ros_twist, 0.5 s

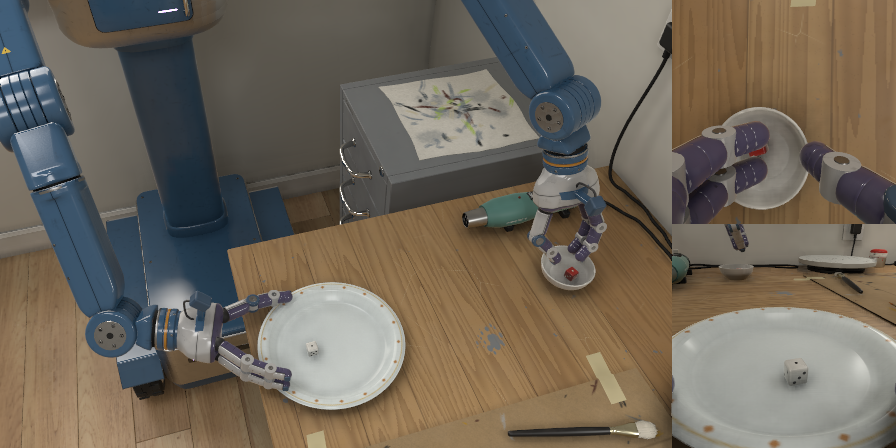R 667 97 32, 26 96 -15, 97 -25 7, 126, tips 0 -74 146, 12 74 147, -12 74 146. L 680 542 86, 31 10 -94, -3 -99 -12, 18, tips 0 18 145, 12 -17 146, -12 -17 147. Camera 1182 30 823, -65 19 -73, 28 96 0

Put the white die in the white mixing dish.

right_twist: {linear: {x: 0.000, y: 0.000, z: 0.000}, angular: {x: 0.00, y: 0.00, z: 0.00}}
right_gripper: {position: 0.126}
right_thumb: {thumb_x: 0.000, thumb_y: 0.000, thumb_z: 0.000}
right_index: {index_x: 0.000, index_y: 0.000, index_z: 0.000}
right_middle: {middle_x: 0.000, middle_y: 0.000, middle_z: 0.000}
left_twist: {linear: {x: 0.004, y: -0.232, z: 0.013}, angular: {x: 0.00, y: 0.00, z: -0.19}}
left_gripper: {position: 0.018}
left_thumb: {thumb_x: 0.000, thumb_y: 0.000, thumb_z: 0.000}
left_index: {index_x: 0.000, index_y: 0.000, index_z: 0.000}
left_middle: {middle_x: 0.000, middle_y: 0.000, middle_z: 0.000}
